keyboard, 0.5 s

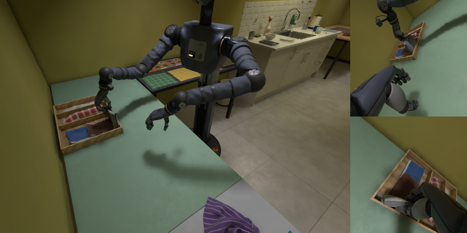R -388 603 836, 27 95 17, -82 32 -47, 0, tips 15 41 124, 22 55 126, 4 55 126, -12 72 122, -28 80 109. L -77 586 668, -7 100 -4, 96 6 -26, 56, tips 15 -12 125, 21 -82 125, 4 -83 126, -13 -83 122, -27 -85 109. Base. Camera 732, 1 61 79, 100 -2 0

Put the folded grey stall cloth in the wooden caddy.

R> a19 f5 s12 i2 l4 L> x1
